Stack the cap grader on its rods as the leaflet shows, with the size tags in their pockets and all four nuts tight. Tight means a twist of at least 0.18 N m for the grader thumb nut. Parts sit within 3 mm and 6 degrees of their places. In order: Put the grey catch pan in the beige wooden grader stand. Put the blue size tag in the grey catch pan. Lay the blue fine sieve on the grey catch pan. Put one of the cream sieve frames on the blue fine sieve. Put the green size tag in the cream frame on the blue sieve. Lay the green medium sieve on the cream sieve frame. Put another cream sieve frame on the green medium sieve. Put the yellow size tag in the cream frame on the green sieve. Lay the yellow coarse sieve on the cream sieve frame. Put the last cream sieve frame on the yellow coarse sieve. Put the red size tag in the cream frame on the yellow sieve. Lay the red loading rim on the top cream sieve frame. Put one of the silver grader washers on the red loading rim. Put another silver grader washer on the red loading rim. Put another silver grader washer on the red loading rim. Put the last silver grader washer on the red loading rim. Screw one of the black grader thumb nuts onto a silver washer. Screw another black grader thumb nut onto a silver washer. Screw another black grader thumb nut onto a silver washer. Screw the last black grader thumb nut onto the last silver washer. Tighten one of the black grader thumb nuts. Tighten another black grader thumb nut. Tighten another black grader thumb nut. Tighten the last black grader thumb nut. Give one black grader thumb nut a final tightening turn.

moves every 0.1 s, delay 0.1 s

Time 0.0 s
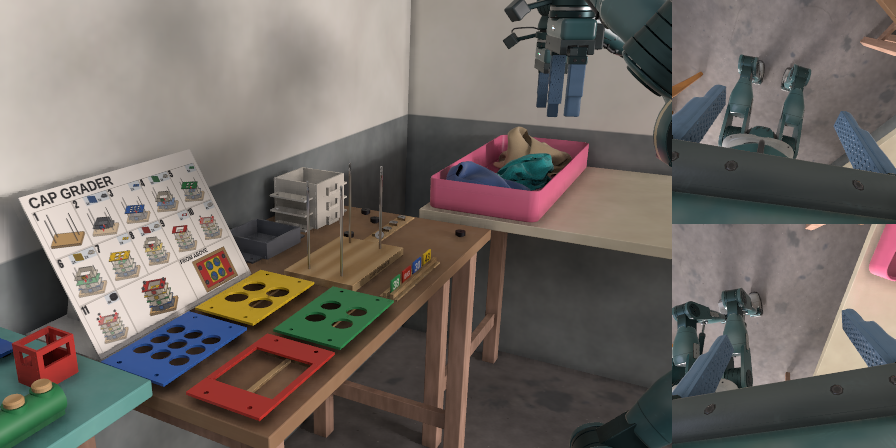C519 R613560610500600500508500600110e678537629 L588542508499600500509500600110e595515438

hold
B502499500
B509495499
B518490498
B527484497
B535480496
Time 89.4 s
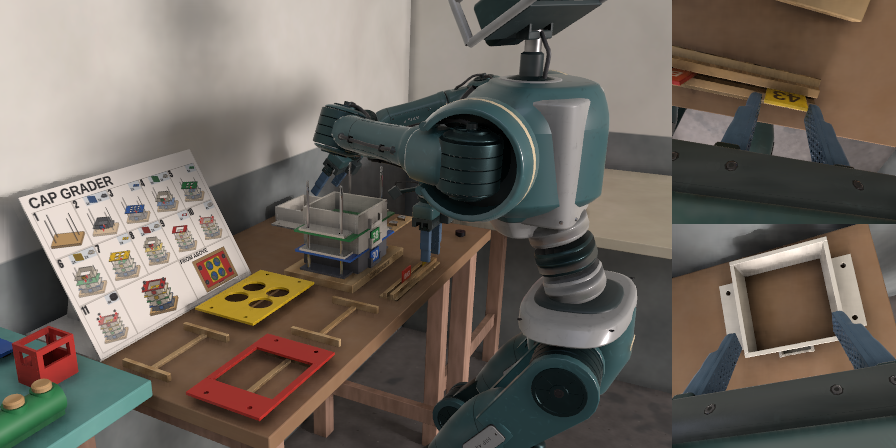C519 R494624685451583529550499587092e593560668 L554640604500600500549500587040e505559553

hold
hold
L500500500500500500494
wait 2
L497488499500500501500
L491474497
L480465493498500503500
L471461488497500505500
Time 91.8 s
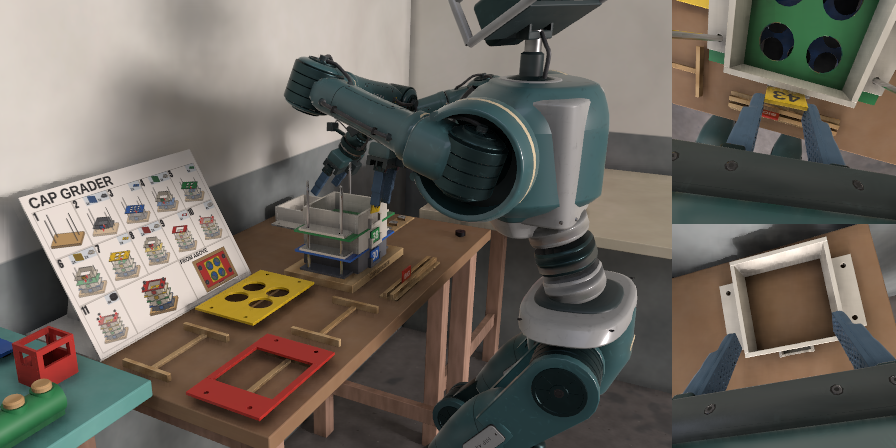C519 R494624685451583529550499587092e593560668 L525606597483598493547515587039e494537539

L500504501
L500503501
L501503502501501499500
L502502502502501499500
L501502501505501497500
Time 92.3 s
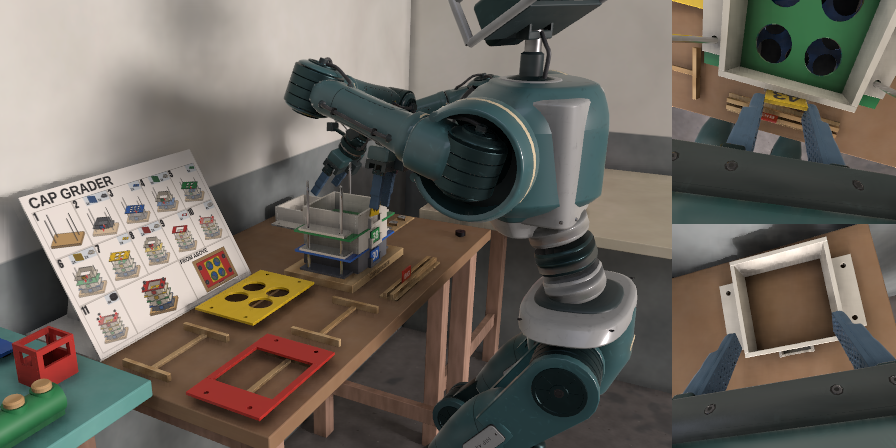C519 R494624685451583529550499587092e593560668 L525608597484598493547514587039e494539539

L500502499508500496500
L499504498507500495500
L499505498505501495500
L499506499501501494500
L500505499498500494500
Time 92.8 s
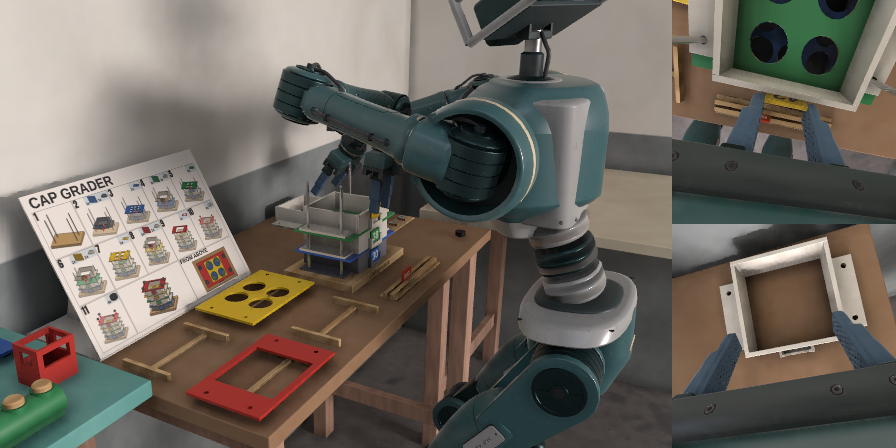C519 R494624685451583529550499587092e593560668 L525610597491600504549501587039e488542533

L499505500497500495500
L500505500497500495500
hold
L500501500
hold
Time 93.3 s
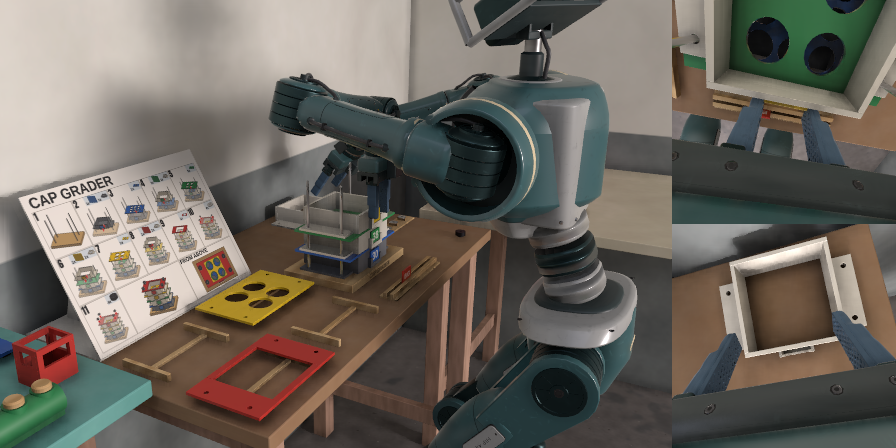C519 R494624685451583529550499587092e593560668 L524613597499600500549501587039e487545533

hold
L500500500500500500514
L500500500500500500508
hold
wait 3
L507495493
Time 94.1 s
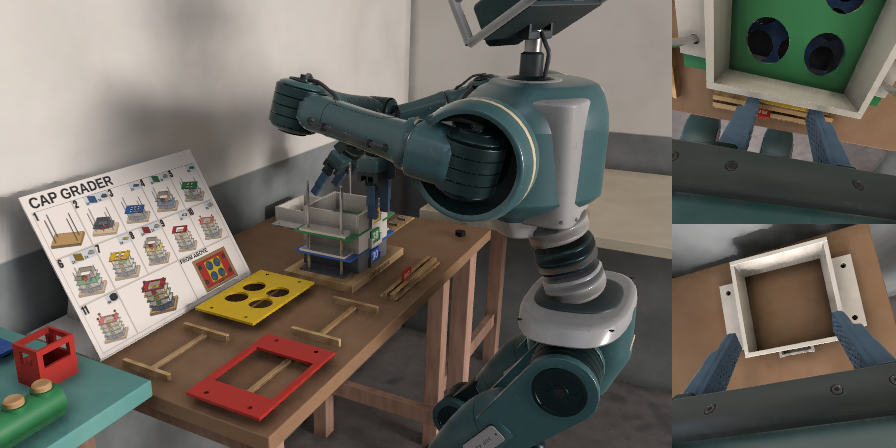C519 R494624685451583529550499587092e593560668 L524613597499600500549501587047e487545533

L513491483500500500485
R500500500 L510496468
L501506457e486494472
L488512453
L479512455
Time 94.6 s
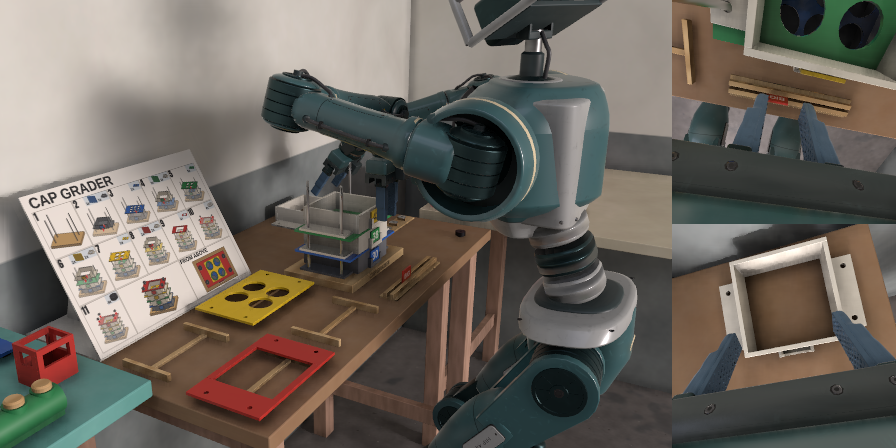C519 R494624685451583529550499587092e593560668 L527612583499600500549500587032e482542521

L472513458
L468513461
L462513468
L457512475
L453512483e497505465
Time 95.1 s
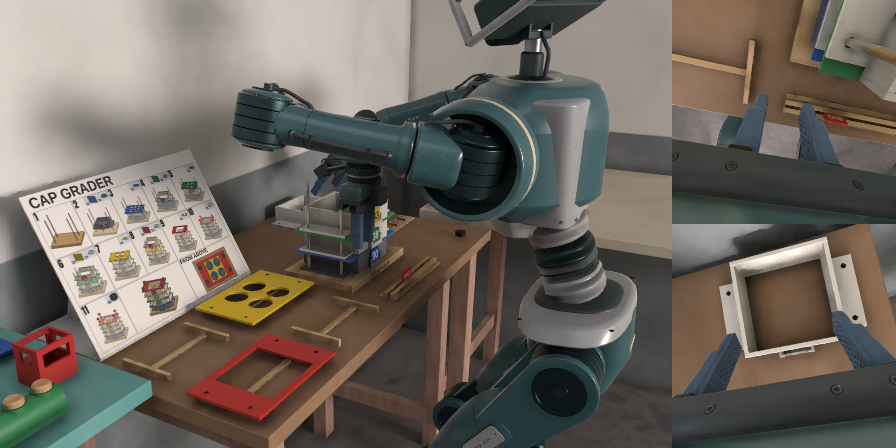C519 R494624685451583529550499587092e593560668 L513618564499600500549500587032e476545501

L450512489
L448510493
L449510493
L449511492
L452510493
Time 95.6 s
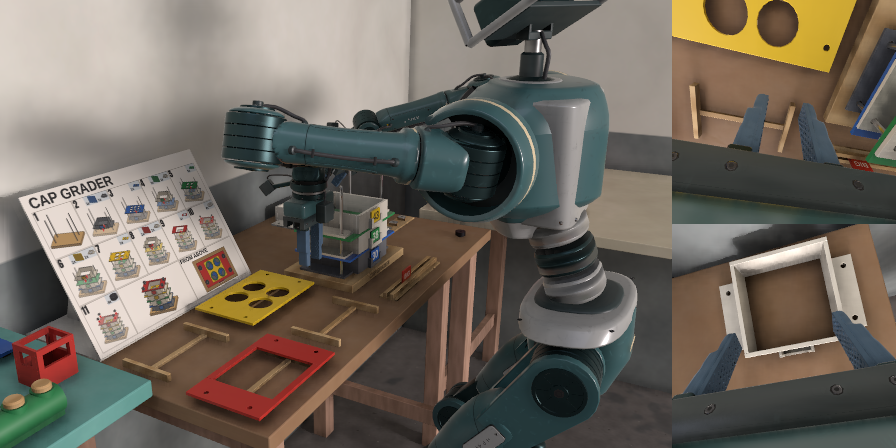C519 R494624685451583529550499587092e593560668 L487624558500600500549500587032e475549486

L461508494
L472505496
L485503498
hold
hold
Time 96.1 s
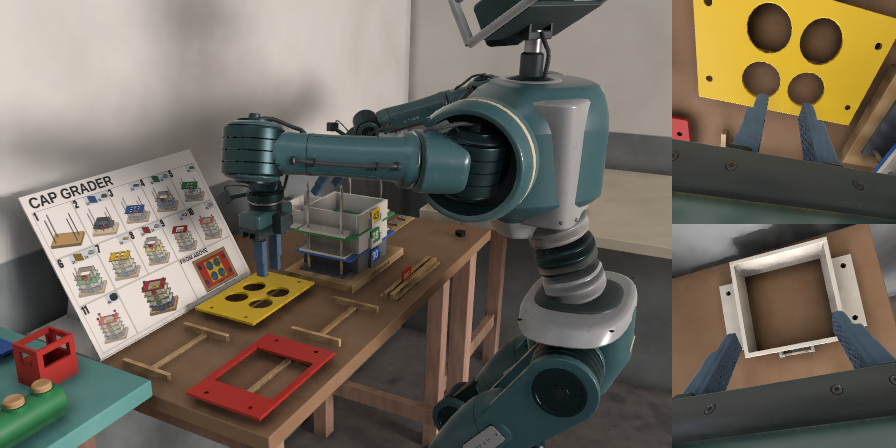C519 R494624685451583529550499587092e593560668 L469628555500600500549500587032e475552482

hold
hold
L500510500
L500521500
L501527500e499508505
L501525501e499508506
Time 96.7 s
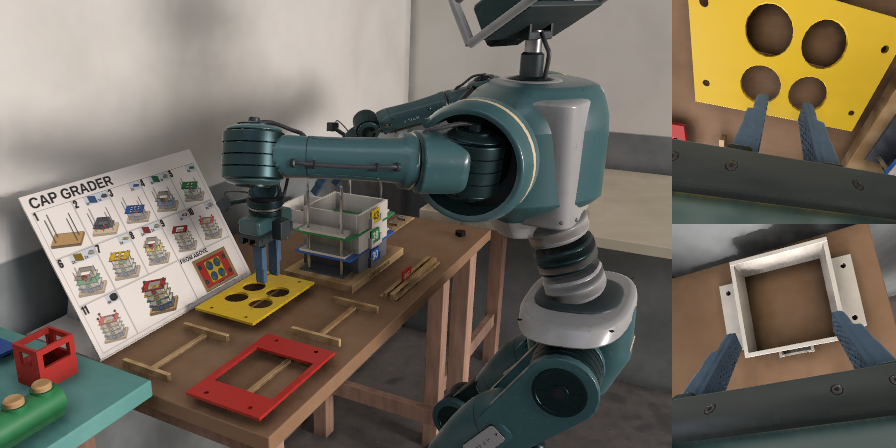C519 R494624685451583529550499587092e593560668 L469632555499600500549501587032e474555483

L500520501
L500515500
L500513500
L499511500
L500507500
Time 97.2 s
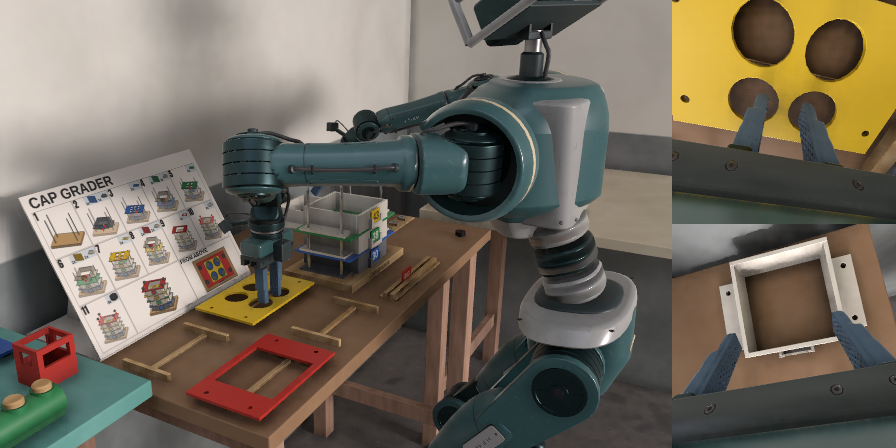C519 R494624685451583529550499587092e593560668 L469642555499600500549501587032e474559485

L500502500
hold
L500500500500500500468
hold
hold
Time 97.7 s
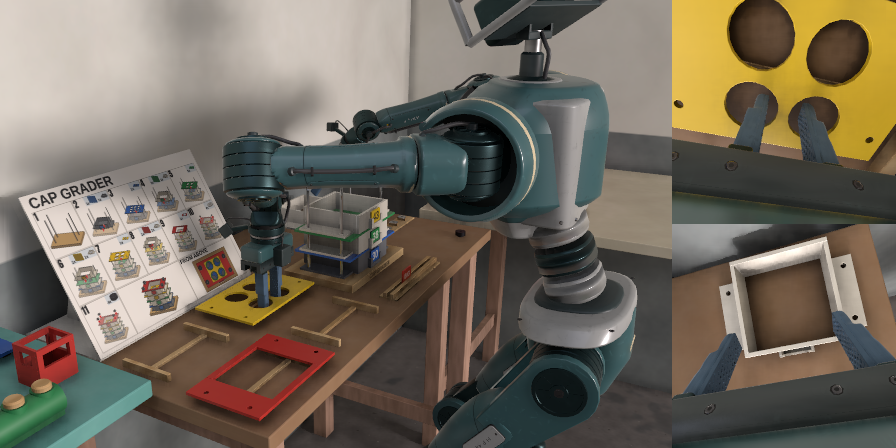C519 R494624685451583529550499587092e593560668 L469644555499600500549501587027e474560486

hold
hold
hold
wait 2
L500488500
L500474501
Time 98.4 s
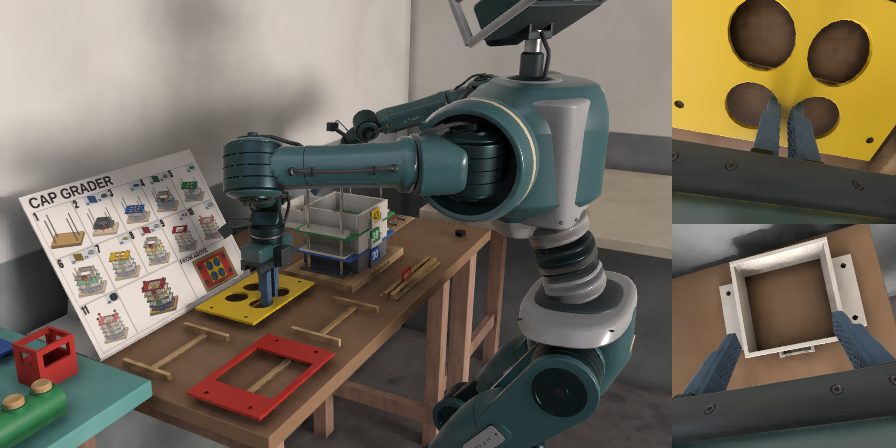C519 R494624685451583529550499587092e593560668 L469644555499600500549501587009e474560486

L502459503
L504452504
L505447505
L505446505e503474499
L505446505e504474500
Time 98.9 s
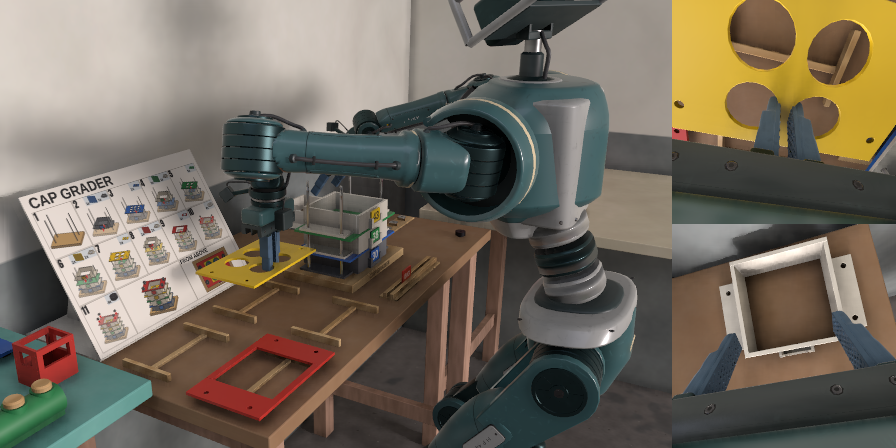C519 R494624685451583529550499587092e593560668 L471621557499600500549500587009e475548483

L506446506e505474502
L507446508
L509448511
L518460520
L527474529
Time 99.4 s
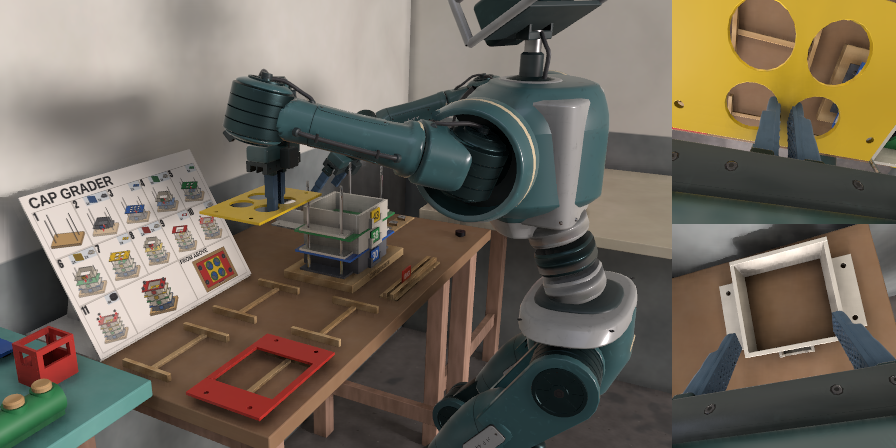C519 R494624685451583529550499587092e593560668 L474595560499600500549500587009e477537485

L533488537e505486538
L536496540
L537500540
L537501540
L537501540
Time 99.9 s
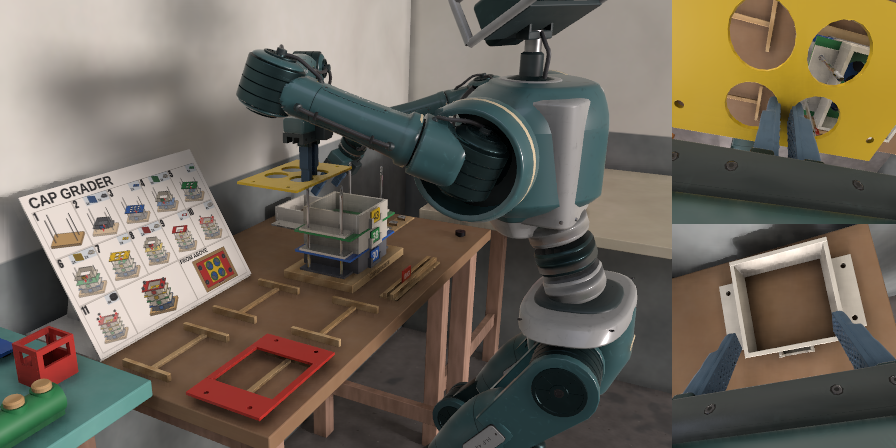C519 R494624685451583529550499587092e593560668 L491588579499600499548501587009e480531504

L537500540
L537500539e519496542
L534501536e521497539
L525507526
L514512516
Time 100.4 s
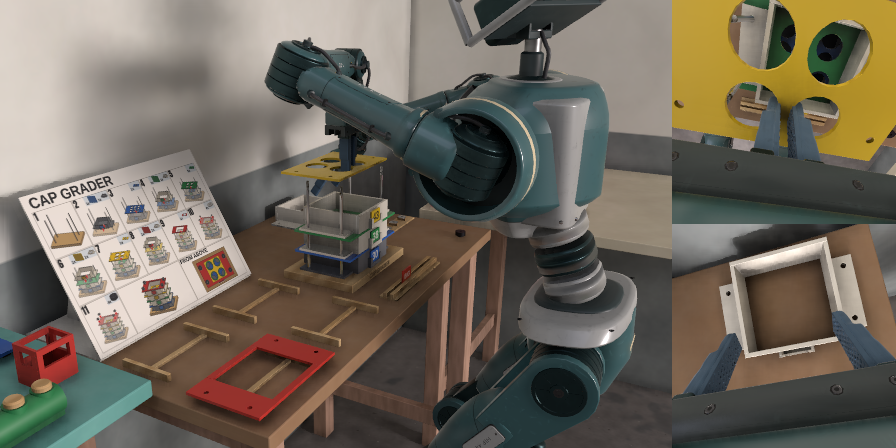C519 R494624685451583529550499587092e593560668 L511589601499600499549501587009e490531530

L505509506
L501503502
hold
hold
L500503499
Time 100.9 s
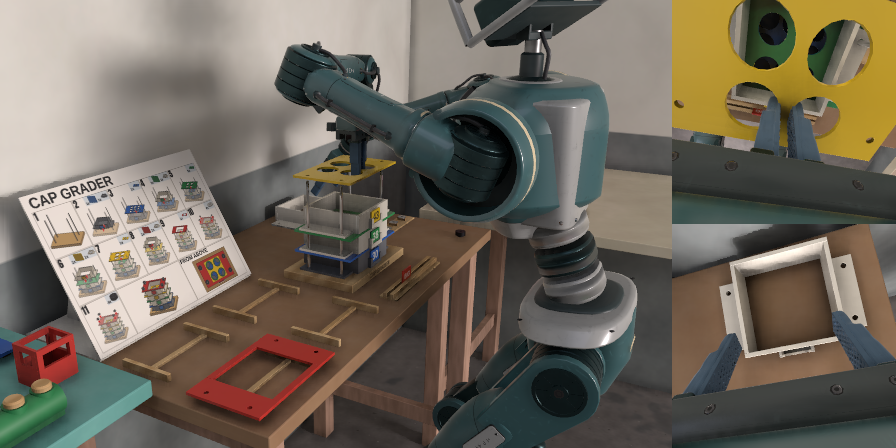C519 R494624685451583529550499587092e593560668 L513592603499600500549501587009e491532532

L501506499
L500507500
L500506500
L500504500
hold
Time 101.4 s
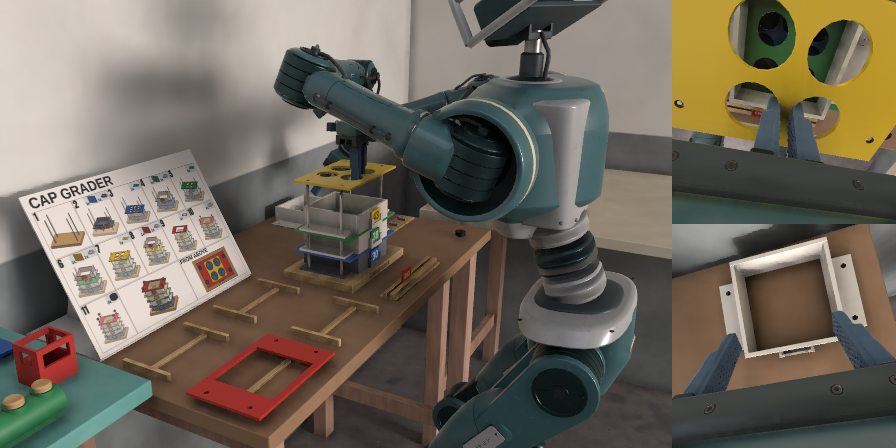C519 R494624685451583529550499587092e593560668 L514595603500600500549501587009e490533532

hold
hold
L500514500
L499528500
L500533499
L500528500
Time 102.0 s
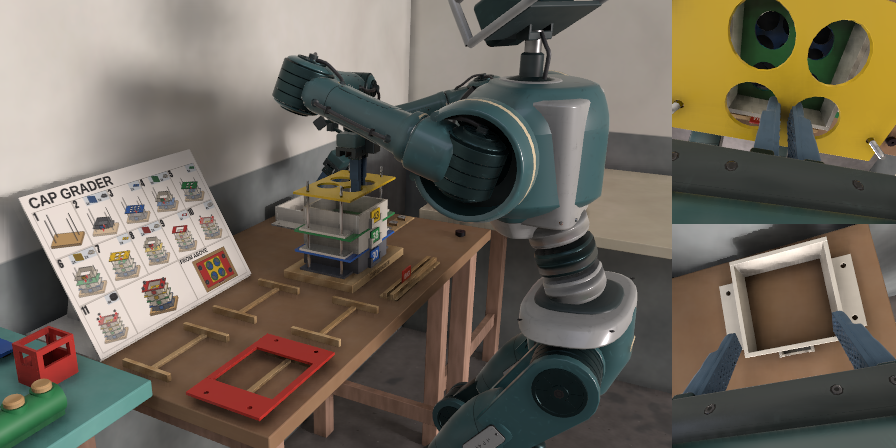C519 R494624685451583529550499587092e593560668 L513603603500600500549501587009e490536532

L501520500
L500513500
L500506500
hold
hold
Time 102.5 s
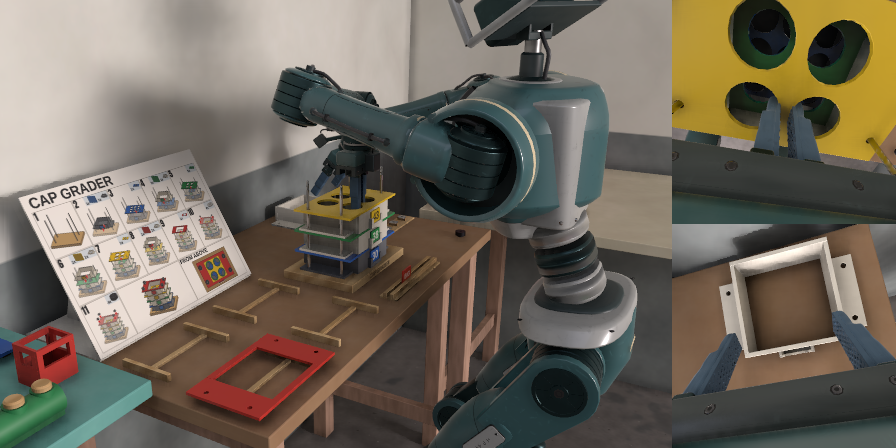C519 R494624685451583529550499587092e593560668 L513611603500600500549501587009e489541533

L500501500501500500518
hold
hold
hold
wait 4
R493512505 L502486497
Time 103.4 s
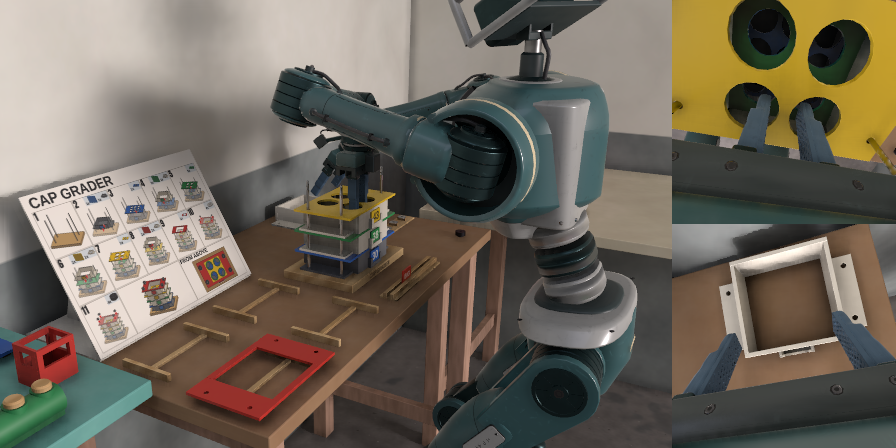C519 R494624685451583529550499587092e593560668 L513611603500600500549500587027e489541533

R486523510 L506474491500500500525
R484529512 L515478476e497479484
R485527511 L523491460499500500540
R488522508 L523498450499500500535
R490516506 L517499447500500500534
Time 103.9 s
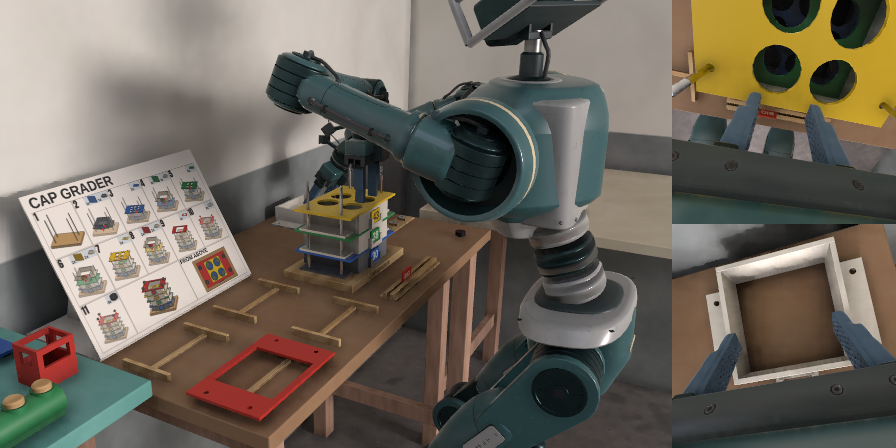C519 R488634690452583528550499587092e585565666 L519603594499600500549500587050e487534527

R492513505 L503499446
R493511504500500500515 L489499446
R495508502 L478500447e487499444
L473501449e490502440
L471501451e494506438
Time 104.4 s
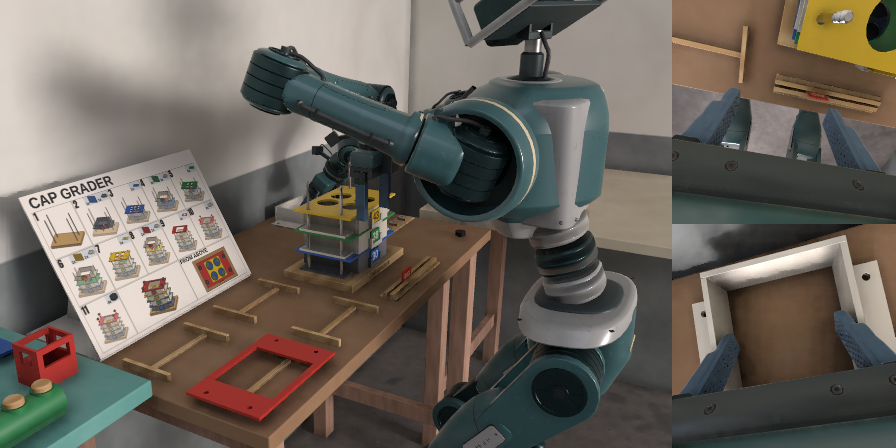C519 R484641692451583528550499587101e579569663 L519603566499600501548500587084e480531503

L471502451e498510436
L472504450e504513435
L473506449e510516434
L474509450
L474512450
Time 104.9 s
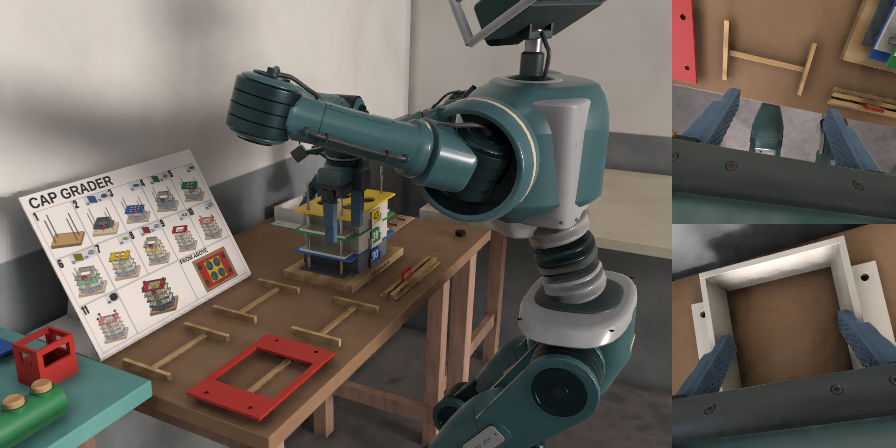C519 R484641692451583528549499587103e579569663 L504604540499600501549499587084e480537469

L475516450
L477520451
L479522452
L480523452
L480523452
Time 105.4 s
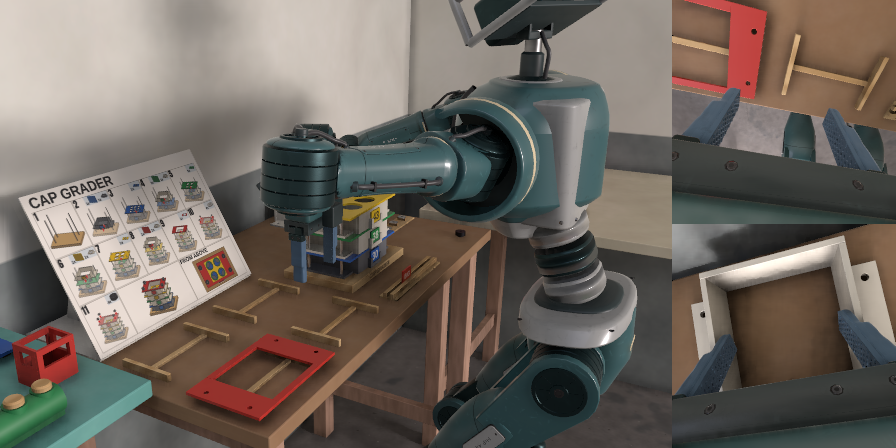C519 R484641692451583528549499587103e579569663 L492614512499600501549499587084e499554434

L480524451
L480523451
L481522454
L485518463e529514487
L489513473
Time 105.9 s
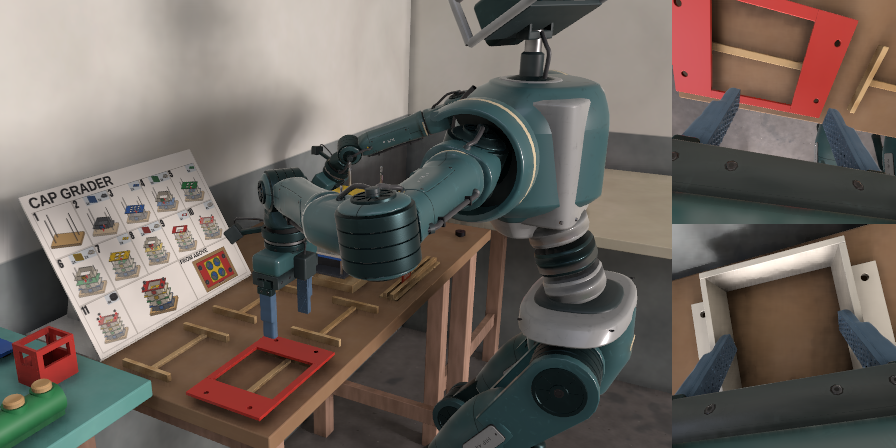C519 R484641692451583528549499587103e579569663 L482625488499600501549499587084e520564421

L493507486
hold
hold
L500500500499500500500
R501500500 L500500500
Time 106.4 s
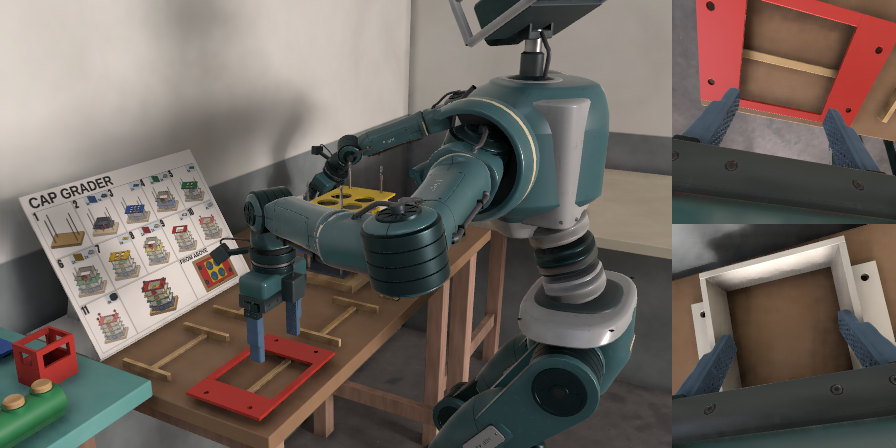C519 R484641692451583528549499587103e579569663 L480628482499600501549500587084e522565420

R501490499
R501477497
R503464487
R507460475
R509457468
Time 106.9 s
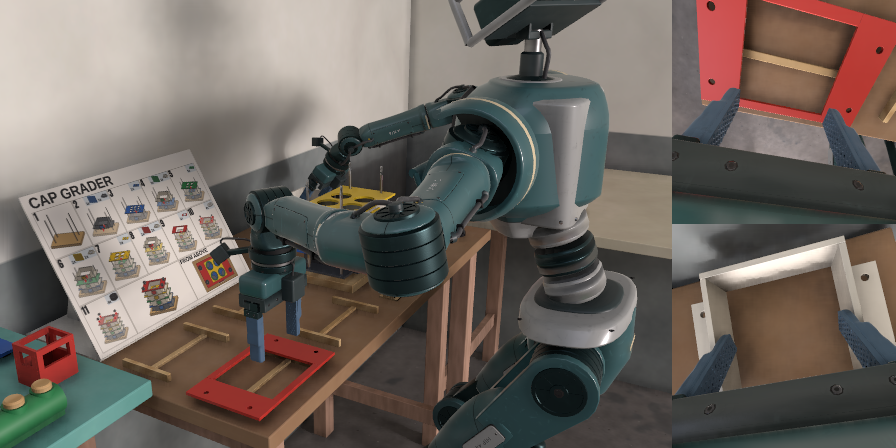C519 R485631688452583528550499587103e584562665 L479628482499600500549501587084e522565420

R510457467
R510457467
R509456466
R509456466e506479500
R509457466
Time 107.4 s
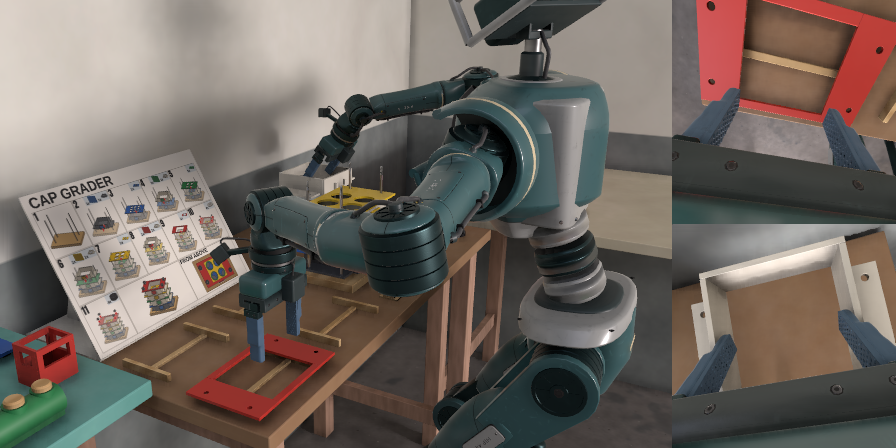C519 R490610673451583529550499587103e590555667 L480628482499600500549501587084e522565420

R509457466500499500500
R508457465
R508458463
R509463459
R511473455
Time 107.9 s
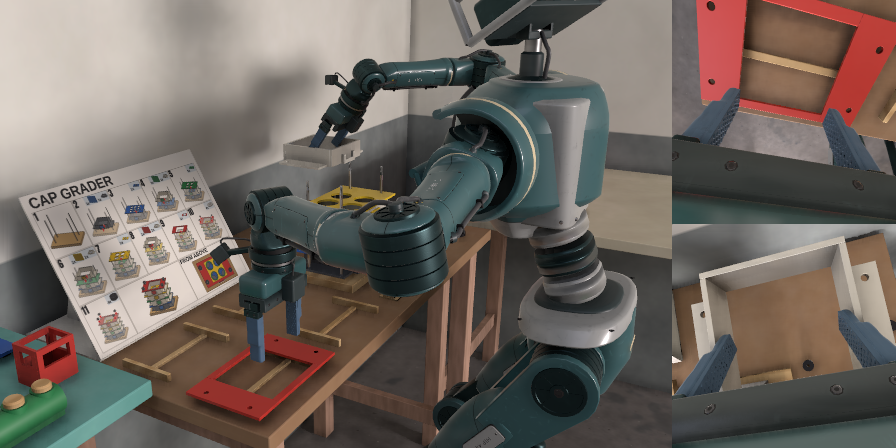C519 R495588655451582528549499587103e591545666 L480628482499600500549501587084e522565420

R513484451
R514493448e487485493
R514497447499499500500
R514499447
R514500447
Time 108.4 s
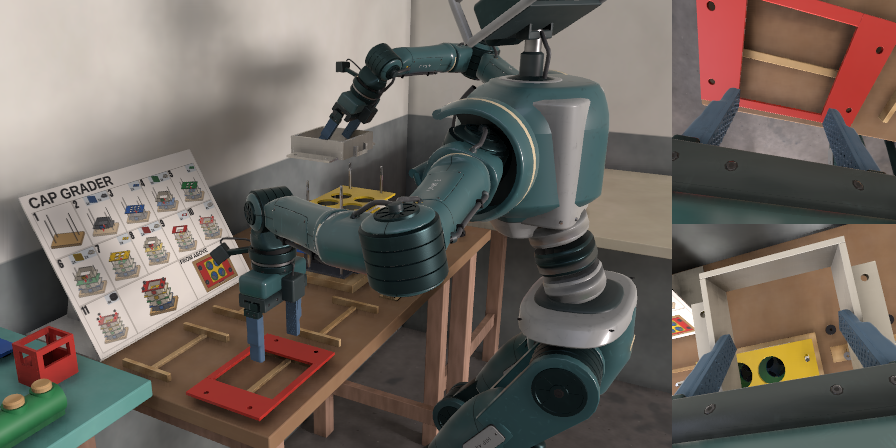C519 R501580629451582528549499587104e585537663 L480628482499600500549501587084e522565420

R514502450
R512505457500499499500
R508511474
R503516490
R500513500
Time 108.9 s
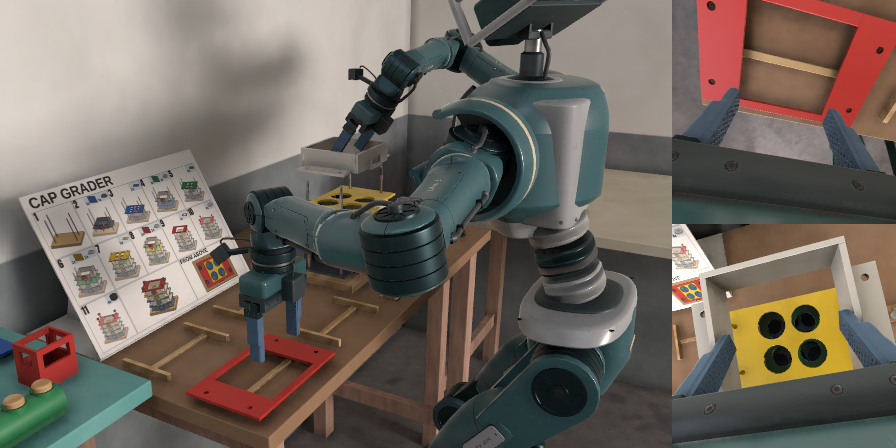C519 R508582606451583528548499588104e573533656 L480628482499600500549501587084e522565420

hold
R500500500
hold
hold
hold
R500499500
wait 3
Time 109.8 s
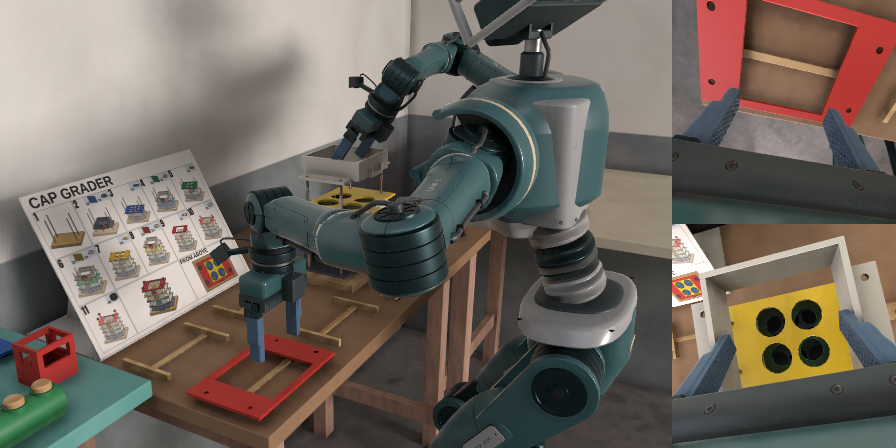C519 R508585606451583527548499588104e572534656 L480628482499600500549501587084e522565420

R501502500500500501500
R502505500
R502507499
R501506499
R500504499501500500500
hold
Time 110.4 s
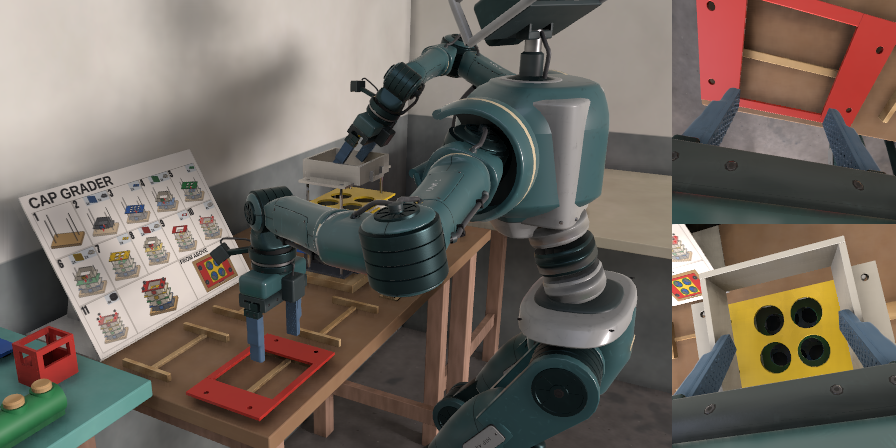C519 R509588606451583527548500588104e572536656 L480628482499600500549501587084e522565420

R500500500
hold
R500502500
R500513500e498503500
R500525500
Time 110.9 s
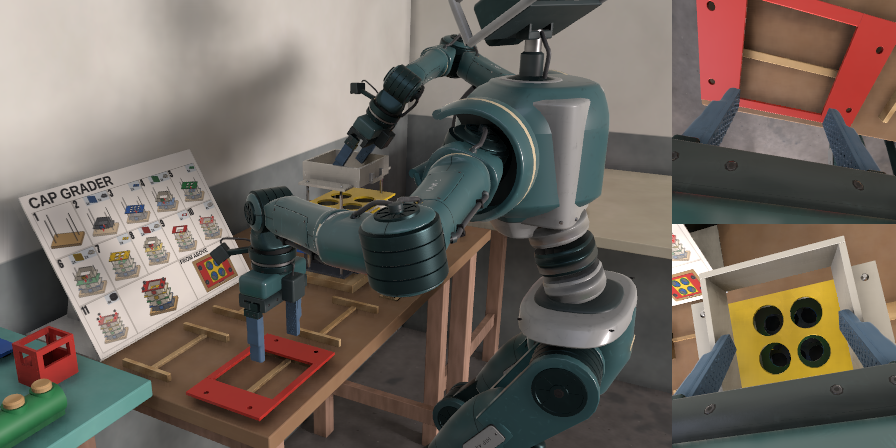C519 R508589606451582528548499588104e571536656 L480628482499600500549501587084e522565420

R500528500
R500525500
R500518500
R500512500
R500506500
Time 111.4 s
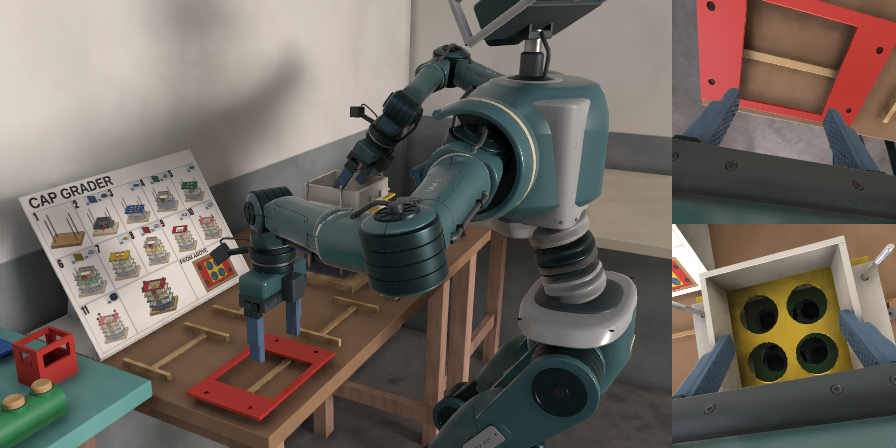C519 R508601606451582528548499588104e569541656 L480628482499600500549501587084e522565420

hold
hold
R500501500500500500490
R500501500500500500490
R500500500500500500490
hold
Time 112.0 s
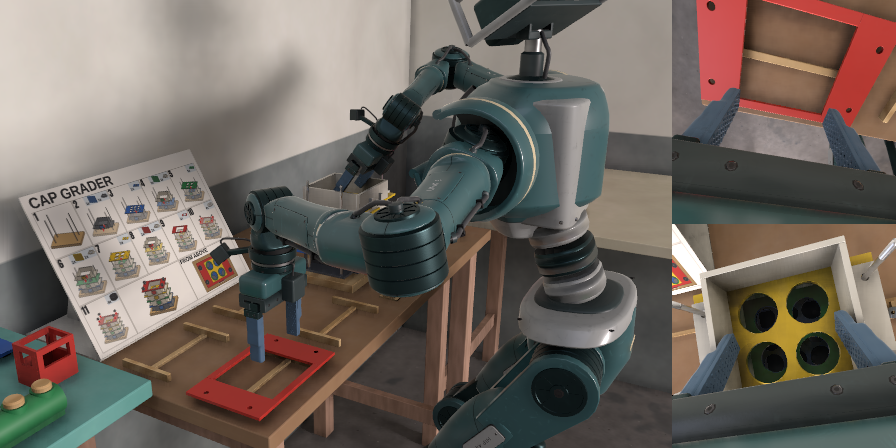C519 R508602606451582528548499588094e568542656 L480628482499600500549501587084e522565420

hold
hold
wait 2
R508487496500500500504
R516474492
R521465487498500496500
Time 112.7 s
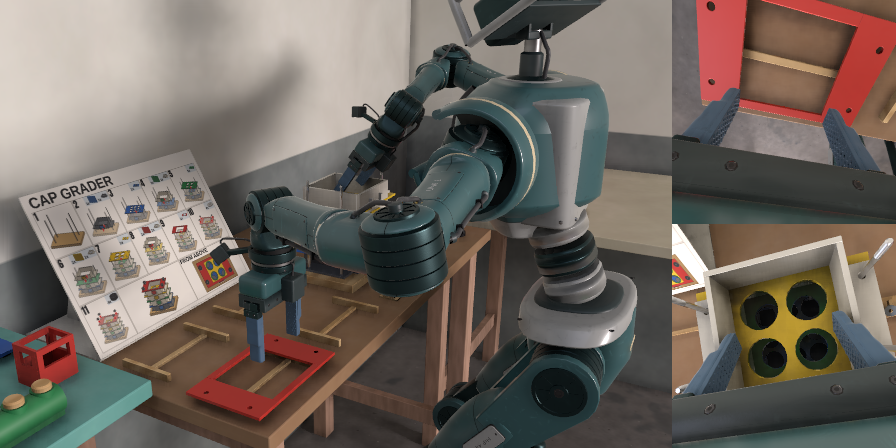C519 R510599605451582527548499588095e569541656 L479628482499600500549501587084e522565420

R523465484496500492472
R526477479493500487500
R530493476491500484460
R530511474490500483461e492500495
R529525475491500483500
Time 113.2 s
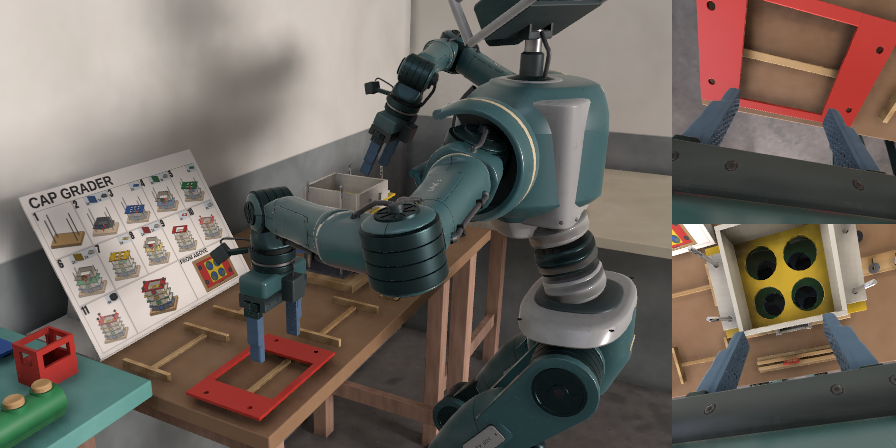C519 R524588595467593518548500588071e570533655 L480628482499600500549501587084e522565420

R524540478492500486500
R519550482494500489500
R516554486495500491500
R516554487495500491500
R516553487495500492500
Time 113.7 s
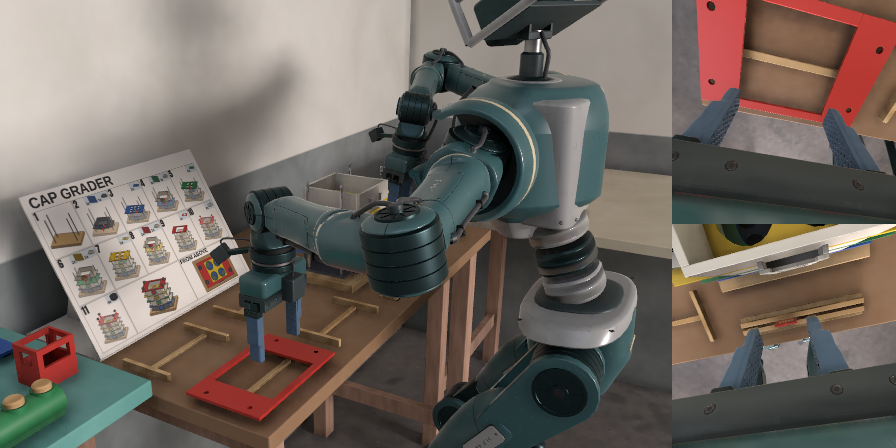C519 R535611585489599507548499588045e562544653 L480628482499600500549501587084e522565420

R515550487495500492500e490531497
R512541490496500494500
R508530494497500496500
R504516497
hold
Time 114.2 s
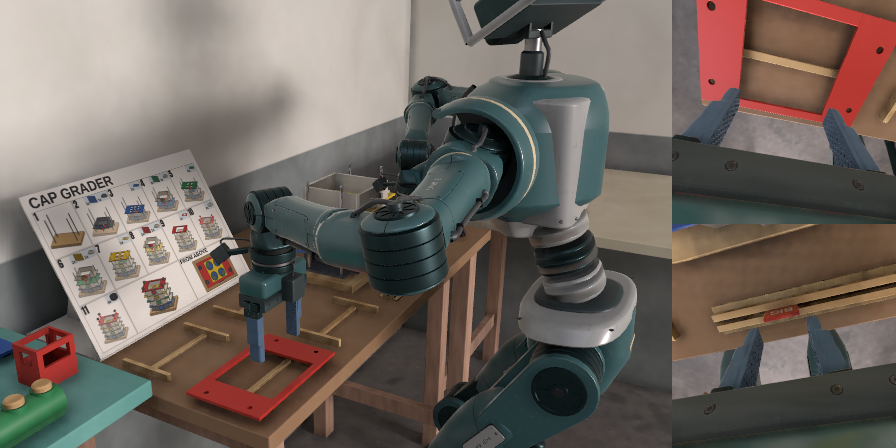C519 R541632580500600500548500588045e558559651 L480628482499600500549501587084e522565420

hold
hold
R501507499500500499500
R501515499
R501517499
R501514500
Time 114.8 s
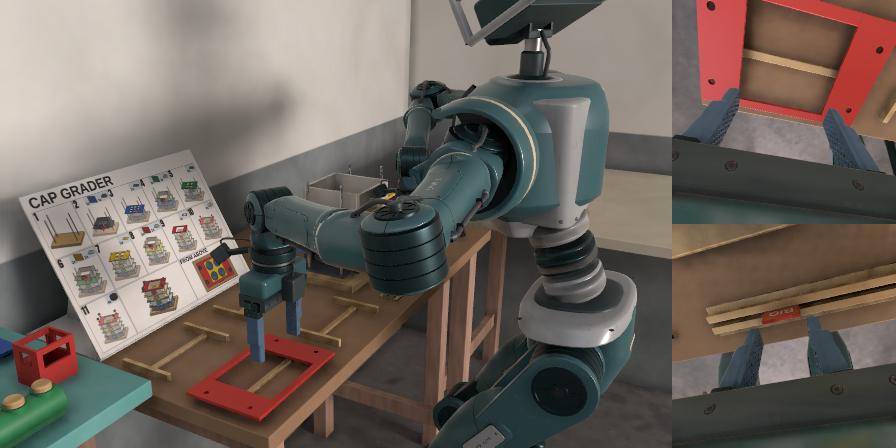C519 R542636580501600500547500588045e557562651 L480628482499600500549501587084e522565420

R500508500
R500503500
hold
R500500499500500500490
hold
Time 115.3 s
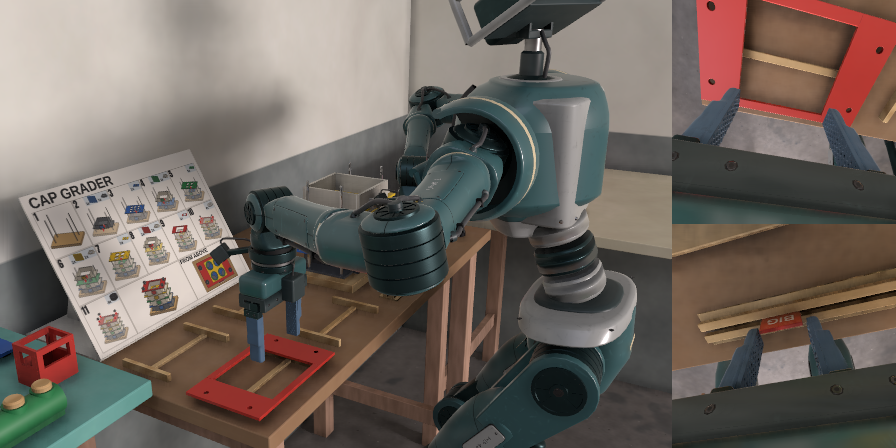C519 R542640580501600500548500588045e557565650 L480628482499600500549501587084e522565420

R500500500
hold
R500500500500500500494
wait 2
R499488501
R497476503
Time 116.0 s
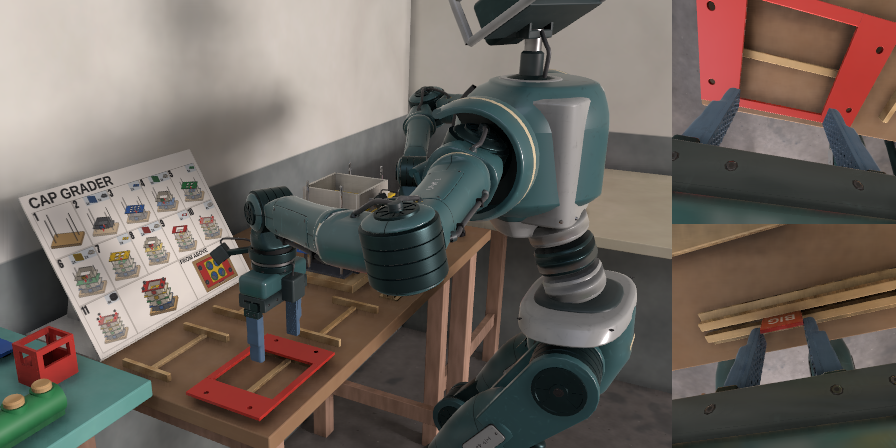C519 R542638580501600500548500588039e557564650 L480628482499600500549501587084e522565420

R494465508502500501500
R490459513504500501500
R487454516505500500500
R486453517505500500500
R486454517505501500500
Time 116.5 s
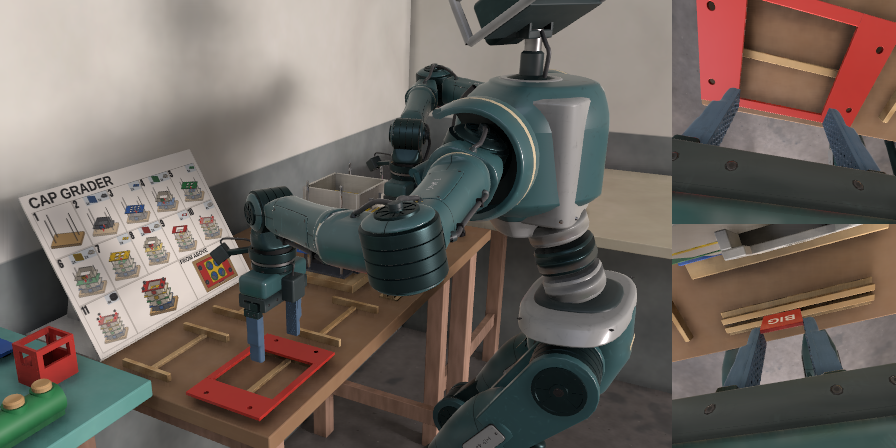C519 R537619585500600505547496588039e560552652 L480628482499600500549501587084e522565420

R486454517506501500500e508469499
R486456516506500500500e507471497
R487460514505500501500e507477498
R486474513504500501500e504486498
R485487511504500501500
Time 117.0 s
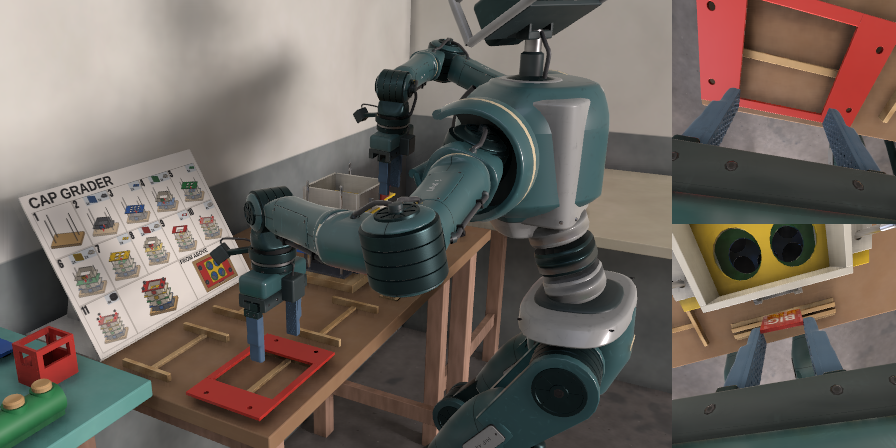C519 R529595594498599515548488587039e565537652 L480628482499600500549501587084e522565420

R490497506
hold
hold
R500500500
hold
R498502501500500499500
